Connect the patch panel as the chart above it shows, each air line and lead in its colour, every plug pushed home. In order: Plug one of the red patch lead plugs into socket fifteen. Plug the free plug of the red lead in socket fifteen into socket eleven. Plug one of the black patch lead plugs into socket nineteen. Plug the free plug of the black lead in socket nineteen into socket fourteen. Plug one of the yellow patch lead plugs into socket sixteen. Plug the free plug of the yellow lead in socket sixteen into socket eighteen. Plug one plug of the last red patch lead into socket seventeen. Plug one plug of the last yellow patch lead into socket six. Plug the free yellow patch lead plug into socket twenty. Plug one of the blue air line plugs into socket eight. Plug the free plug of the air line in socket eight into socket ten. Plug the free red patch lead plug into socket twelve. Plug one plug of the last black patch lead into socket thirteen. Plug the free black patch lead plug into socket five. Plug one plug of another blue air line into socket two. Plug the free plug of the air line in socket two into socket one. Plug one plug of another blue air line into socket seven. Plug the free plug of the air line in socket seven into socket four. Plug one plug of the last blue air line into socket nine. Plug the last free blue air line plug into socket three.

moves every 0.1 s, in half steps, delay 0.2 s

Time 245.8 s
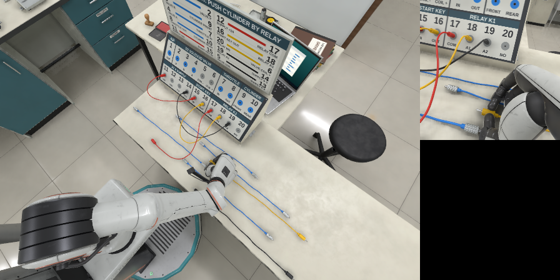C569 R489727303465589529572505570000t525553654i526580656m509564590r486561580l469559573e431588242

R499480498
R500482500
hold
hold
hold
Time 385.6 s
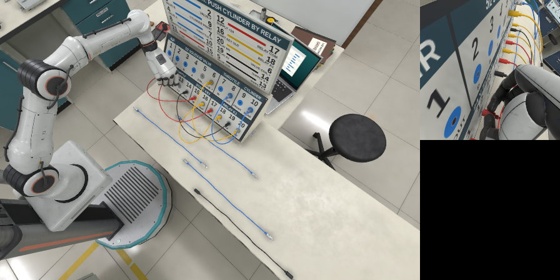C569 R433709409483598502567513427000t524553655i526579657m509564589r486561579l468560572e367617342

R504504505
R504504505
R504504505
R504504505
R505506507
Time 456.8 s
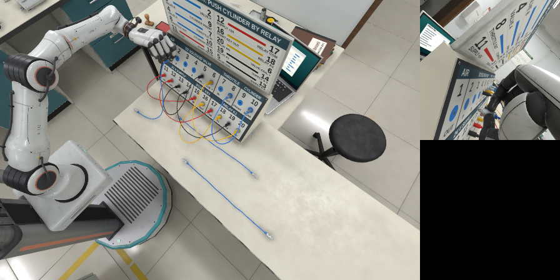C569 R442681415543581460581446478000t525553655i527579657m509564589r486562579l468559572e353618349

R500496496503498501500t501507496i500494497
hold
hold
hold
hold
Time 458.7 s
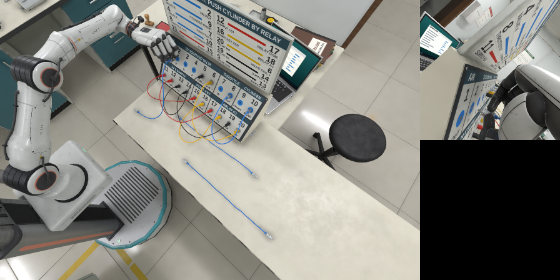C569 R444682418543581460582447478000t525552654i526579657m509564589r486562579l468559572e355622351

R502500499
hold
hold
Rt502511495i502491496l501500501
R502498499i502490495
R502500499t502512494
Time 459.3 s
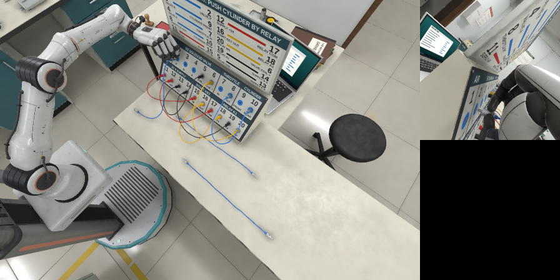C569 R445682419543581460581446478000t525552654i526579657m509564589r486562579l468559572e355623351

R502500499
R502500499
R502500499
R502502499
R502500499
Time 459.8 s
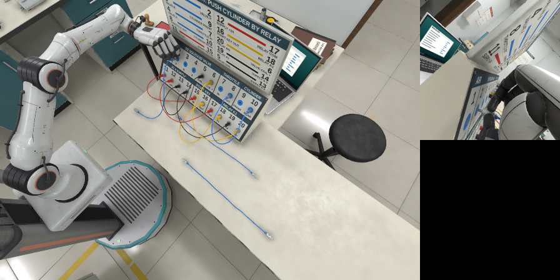C569 R445683419543581460581446478000t525552654i526579657m509564589r486562579l469559572e356624352

R503500501
R503500501
Rt502513493i502489494
Rt503516492i503486493
Rt503518491i503484491
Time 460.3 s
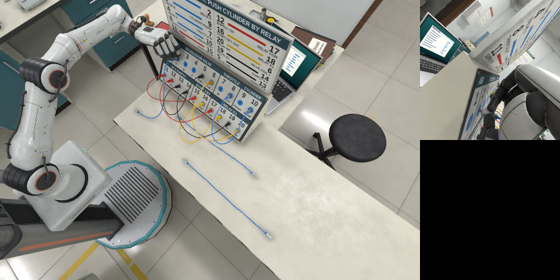C569 R446683420543581460581446478000t525552654i526579657m509564589r486562579l469559572e356625352

Rt503520489i503482489
R501498497t503522488i504480488
Rt504524486i504477486
R498500501i502477485
R500500500t504521489i503480488m500501499l500500499
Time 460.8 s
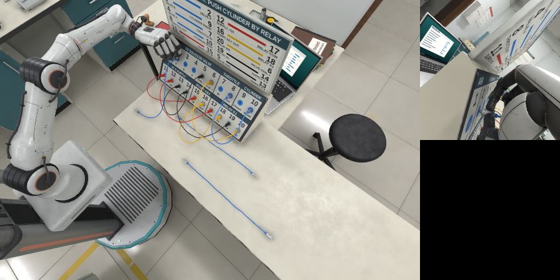C569 R446684420543581460582447478000t524553655i527580657m509564589r486562579l469559572e356625352

Rt504516491i503484491m500501498r499501498l500501498
R503498501t503513493i502487493l500501499
Rt504516491i503484491r500500499
R501500504t504518490i503482490m500500501r500500501l501500501
R503502501t504521488i504480488
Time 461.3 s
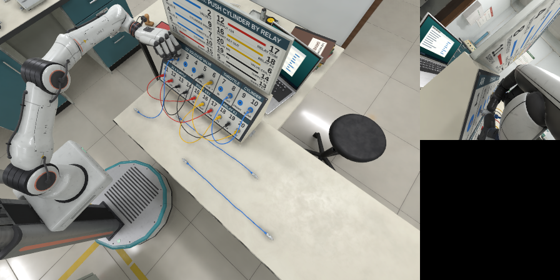C569 R446684420543581460582447478000t524553655i526580657m509565587r485562578l468560571e356626353

R504502500t505523487i505478487m500499501r500500501l501499501
R504502500t505524486i505477485
R503502503
R503504503
hold
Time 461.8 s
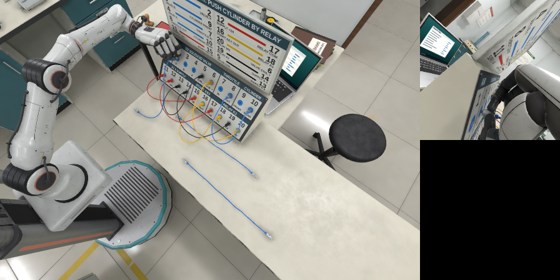C569 R446684421543581460581447478000t523553655i526580657m509564588r486562579l468559572e356627353

R504504500
R504504500
R503504501
R503504501
R504504500
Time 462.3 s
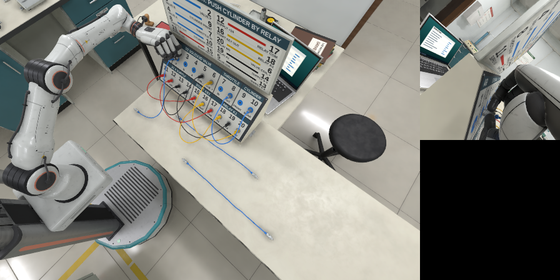C569 R447685421543581461581446478000t523553655i526580657m509564588r486562579l468559572e357628354

hold
R505506502
hold
R505506502
hold
R505506502
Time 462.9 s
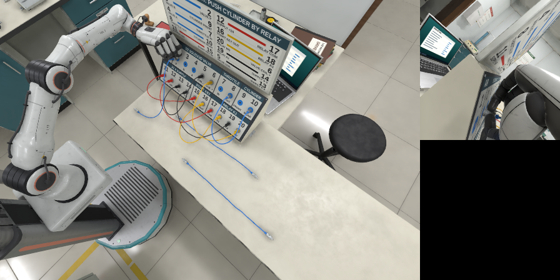C569 R447685422543581461581446477000t523553654i526580657m509564588r486562579l468559572e357629354

hold
Rt505523487m500500501
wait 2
R504504500
R504504499
R501502497
R500500496
R500500494
R500498494
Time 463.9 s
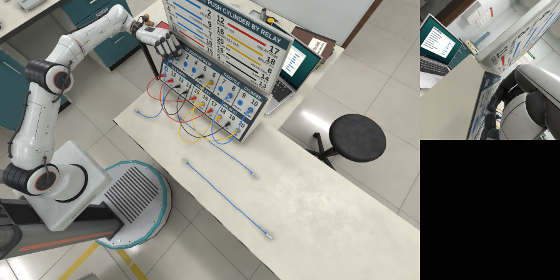C569 R447685422543581461581446478000t522553654i526580657m509564589r486562579l468559572e357629354

hold
Rt505522488i505478486
Rt504518491i504482489m500500499r500500499
Rt504520489i504480487
Rt504522488i505478486
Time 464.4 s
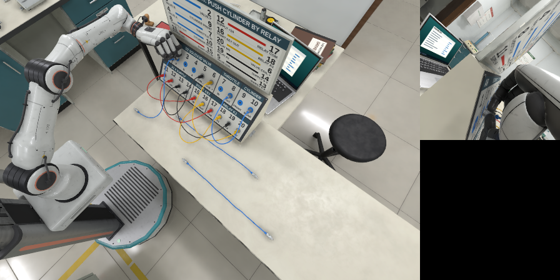C569 R447685422543581460581446478000t523553654i526580657m509564589r486562579l468559572e357628354

Rt504523487i505477485
Rt504522488i504478486
hold
Rt503518490i503482489
Rt501506497i501493497
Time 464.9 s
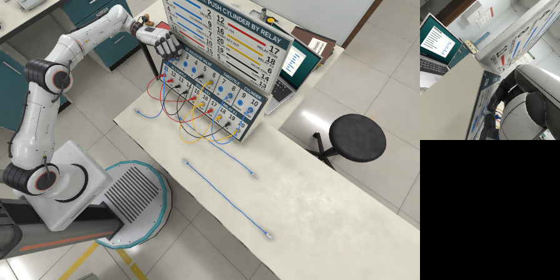C569 R447685421543581460581446478000t524553655i526580657m509564588r486562579l468559572e357628354

Rt499499500i498500500
Rt499498500i495501500
Rt500498500i499502500
Rt500497500i499502499
Rt501494500i499506499m500499503r500499502l500499502
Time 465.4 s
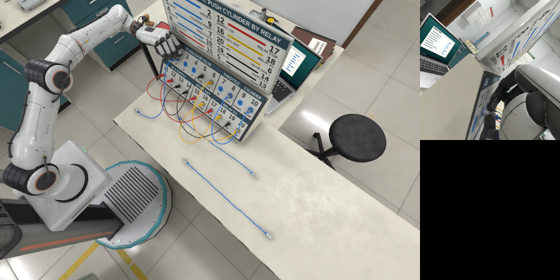C569 R447685421543581460581446478000t523551655i527581658m509564588r486562579l468559572e357628354

Ri498507499m500499508
Rt501497500i499505500m500499508r500497508l501499506
Ri499501500m500500509r500498505l502496506
Ri500499500m500500508r500498509l501498508
Rm500499507r500499507l501499506
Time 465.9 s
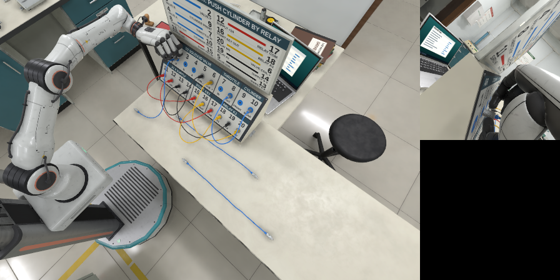C569 R447685421543581460581446478009t524546655i525588657m509562597r486559586l469557577e357628353

Rr500499506
Rm500500503l501500502
hold
R499494496r500500501l500500501
R487480494
R475464490
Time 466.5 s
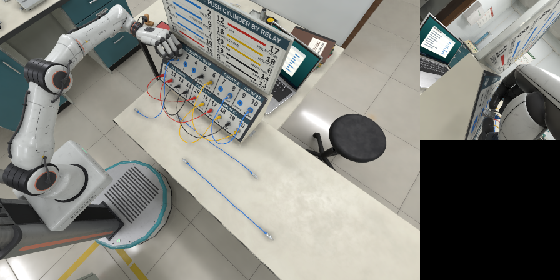C569 R447685421543581460581446478008t524546655i525588657m509562605r486557593l470556584e357628353

R463450488
R458442486501500504500
R456452476507502512500
R459468466512504521500
R464480462514504525500
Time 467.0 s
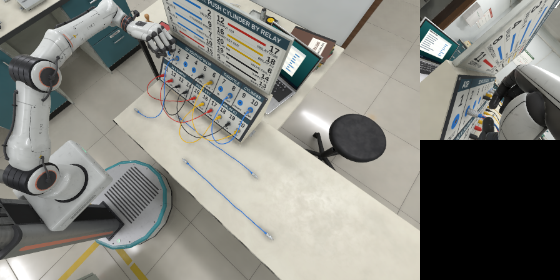C569 R439675420542582461582447478008t524546655i525588657m509562605r486557594l470556584e352619350

R466486462515504527500
R469492463515504527500
R470494462515504527500
R472494461515502527500
R472496461514500525500
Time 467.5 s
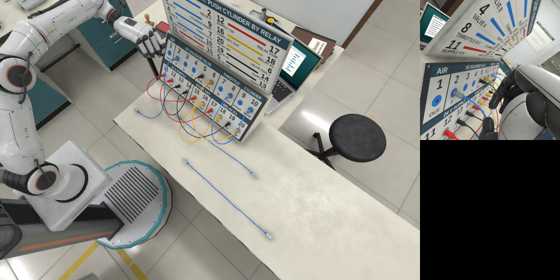C569 R427671410520594473591472469008t524546655i525588657m509562605r486557594l470556584e349601334

R470498462514500525500
R469502463515498527500
R469506463512492525500
R468510461511490524500
R466512462510486522500
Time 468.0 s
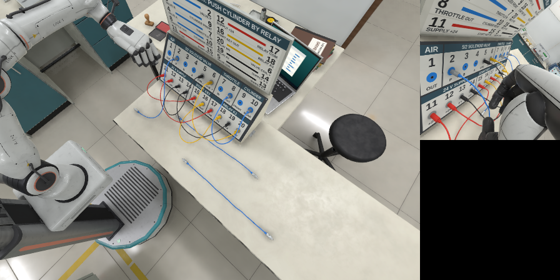C569 R417671402497599486595498468008t524546655i525588657m509562605r486557594l470556584e347590319

R465516464512482521500
R468518467511480517500
R469520469508478514500
R470522473507476512500
R471524475509476512500
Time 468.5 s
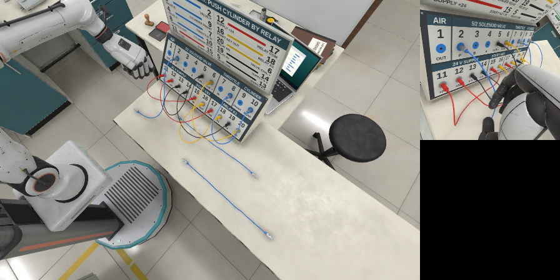C569 R408676394481598494597517483008t524546655i525588657m509562605r486557594l470556584e344584307

R474524476510476509500
R476524477511476506500
R479524478513476506500
R479524480513476506500
R482524481513476506500
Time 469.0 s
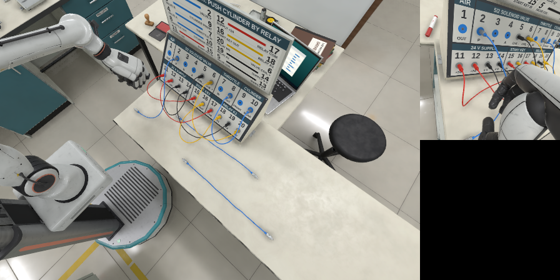C569 R399683388473596496596527508008t524546655i525588657m509562605r486557594l470556584e339580295

R484524480514476503500
R483524483514476503500
R483524485514476503500
R488526485516476502500
R490526485516476502500
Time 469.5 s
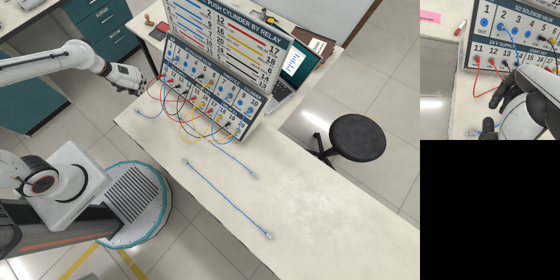C569 R393691383469595501589528537008t524546655i525588657m509562605r486557594l470556584e335579285

R488524485513480501500
R489520487513482501500
R491520488513484501500
R494518490511486502500
R493516492509490501500
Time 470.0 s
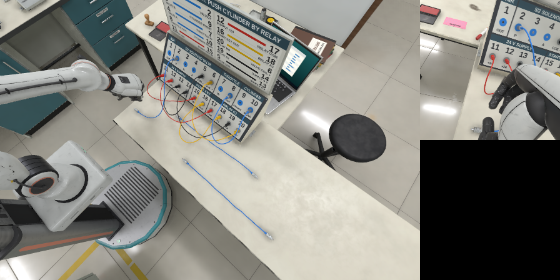C569 R390698380467594507578523557008t524546655i525588657m509562605r486557594l470556584e333578282

R493516494509490501500
R495516493510490503500
R497514493510492503500
R495514493509494501500
R495514493509494501500
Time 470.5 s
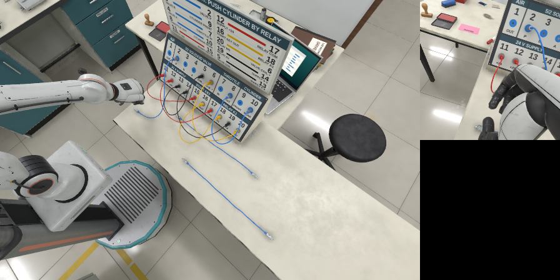C569 R388702379466593511572519567008t524546655i525588657m509562605r486557594l470556584e334578282

R496514495509494501500
R497516493509494501500
R497514493509494501500
R496514495509494501500
R496518495509494501500
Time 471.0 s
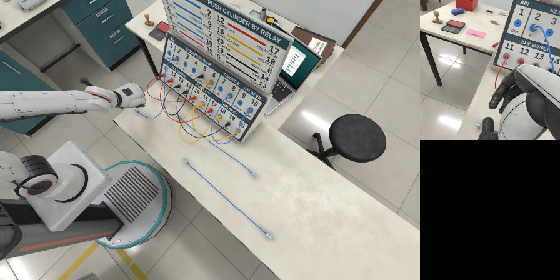C569 R387706378464592516567514573008t524546655i525588657m509562605r486557594l470556584e336579284

R496522495509496501500
R498524494509496501500
R498530494509496501500
R497540497507496502500
R497548497504498500500
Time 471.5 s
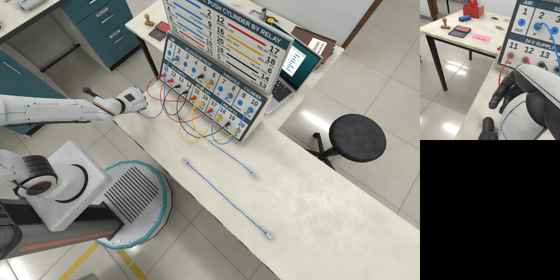C569 R386713377463590522563507577008t524546655i525588657m509562605r486557594l470556584e341579288

R499544496
R499530498
R499512498
R499502498
hold
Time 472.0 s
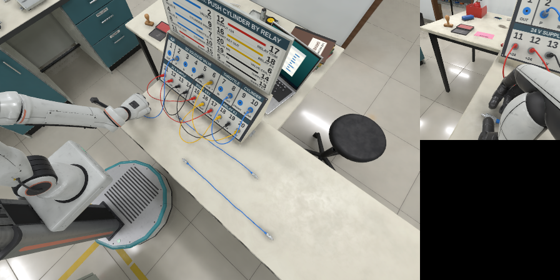C569 R386723377462589524562506578008t524546655i525588657m509562605r486557594l470556584e349582294

hold
hold
hold
R498498501
R499498503
hold
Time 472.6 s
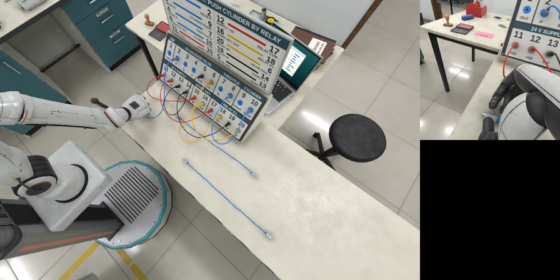C569 R386723377462589524562505578008t524546655i525588657m509562605r486557594l470556584e349582294

hold
R499500498
hold
R501500497
R503502497500502500500
R503504497500504500500
R502506495500504500500
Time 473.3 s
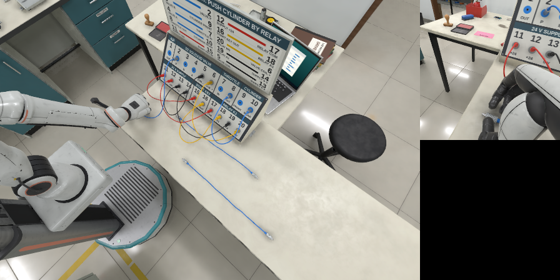C569 R386723377462589524562505578008t524546655i525588657m509562605r486557594l470556584e349582294

R504506494500504500500
R505506496
R505506496500502500500
R503506497500504500500
R501506497
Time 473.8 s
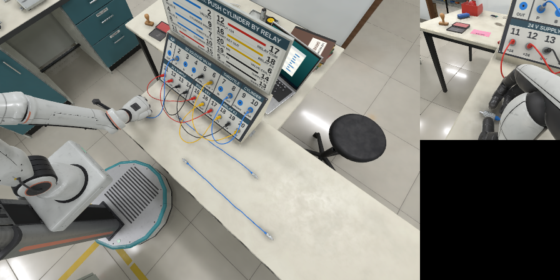C569 R387725376463589525565506576008t524546655i525588657m509562605r486557594l470556584e350582295

R499506498
R500504500
R500504500
hold
hold
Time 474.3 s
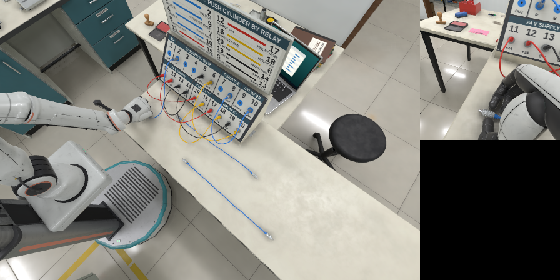C569 R387727376463589525566506575008t524546655i525588657m509562605r486557594l470556584e351583296

R499498498
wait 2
R499500498
hold
R499502498
hold
R499502498
hold
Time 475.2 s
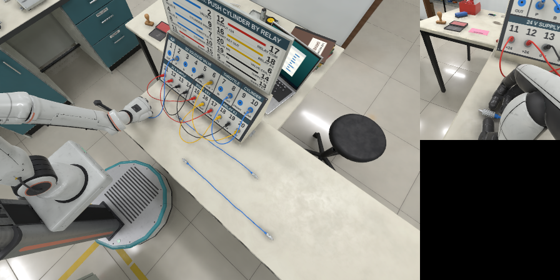C569 R387727376463589526566506575008t524546655i525587657m509562605r486557594l470556584e352583296

hold
Rt500505500i500495500
hold
hold
Rt500503500i500495500
hold
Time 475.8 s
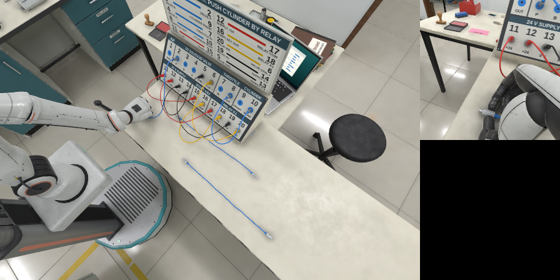C569 R387727376463589526566506575001t524550655i525583656m509562605r486557594l470556584e352583296

Rt500498500i500501500
Rt500500499i500499499m500500499r500500499l500500499
Rt501503498i501497498m500500496r500500496l501500496
Rt501505498i501495498m500499495
Rm500500495r500500496l501501496
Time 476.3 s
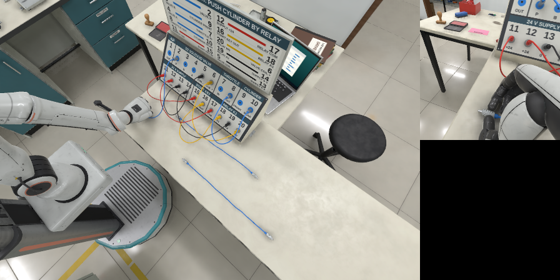C569 R387728376463589526566506575000t524550654i526581656m509562604r486557592l470556583e352583297

Rm500500495r500500496l501501496
R500500500t500502500i500498500m500500496r500500496
Rm500500496r500501496l500501497
Rt500502499m500501496
R499502498t500503499i500498499r499501498l499501498
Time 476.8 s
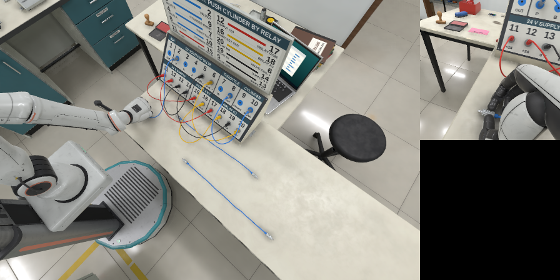C569 R387728376463589526566506575000t524551654i526580656m509562596r486557586l470557577e352583297

Ri500497499m500501497r499501497l500501498
R499500498t501504498m500501497l500501498
Rt501505498i501496498m500501497r500501497l500501498
Rr500502498l500501498
Rm500500498r500502498
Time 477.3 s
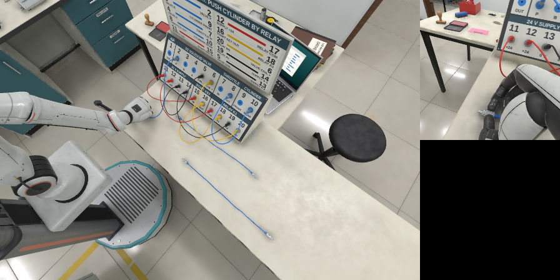C569 R387728376463589526566506575000t524551654i526580656m509564591r486559582l469559574e352583297

Rt500504499i500497499
Rt500502500i500498500m500500501r500501500l501499501
Rm500500503r500500502l501499502
Rt500503499i500497499
R500502500t501504498m500500501
R500498500t501508497i501493497
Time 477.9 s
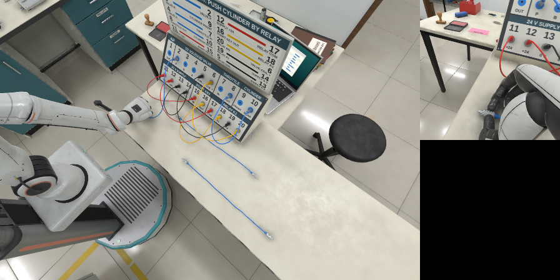C569 R387728376463589526566506575000t524551655i526580656m509563592r486560582l469559574e352583296

R499494498t501512495i502489495
R499488498t501512495i502488494m500500499r500500498l500500499
R500484500t501507497i502493496m500500498r499501497l500501498
R500480500t500505497i501495497
R500480500
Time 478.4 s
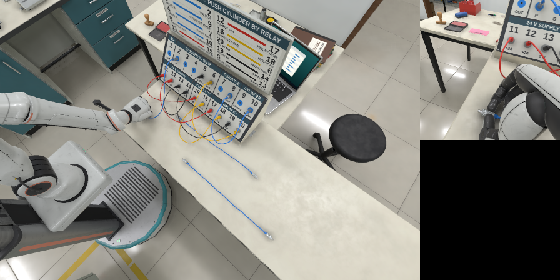C569 R387726376463589525566506575000t525552654i526579656m509563591r486560581l469559573e350582295

R499484498m500501499
hold
hold
R500500500
hold
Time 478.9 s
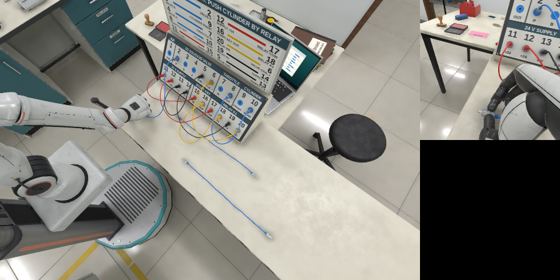C569 R387723376463589525566506575000t524552654i526579656m509564589r485561580l469560572e348581293

R500490500
R500472500503500501500
R501460502
R501456504498502501500
R500460504494502500500t501506498i501494497
